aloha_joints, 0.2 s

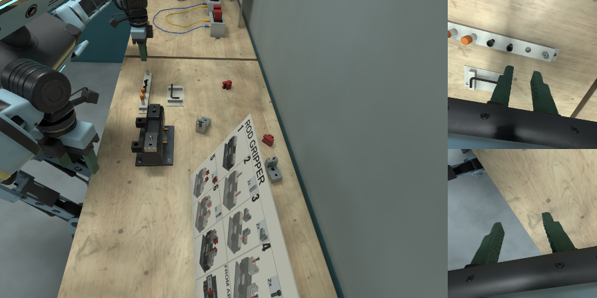R joints 158 64 -94 126 -58 104 -15, 356 -282 212, -1 0 -100, 99 -17 -1, 56. L joints 152 73 -99 134 -69 98 -111, 353 310 139, 1 -1 -100, -14 99 -1, 26. Torso joints 357. Base. Camera 644 -622 694, 5 65 -75, 100 3 9
[2.655, 1.282, -1.730, 2.335, -1.210, 1.715, -1.933, 0.24, 2.752, 1.117, -1.634, 2.195, -1.019, 1.823, -0.259, 0.51, 0.357, 0.000, 0.000, 0.000]

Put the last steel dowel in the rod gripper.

[2.596, 1.411, -1.754, 2.365, -1.304, 1.721, -2.034, 0.24, 2.752, 1.117, -1.634, 2.195, -1.020, 1.824, -0.260, 0.51, 0.357, 0.000, 0.000, 0.000]
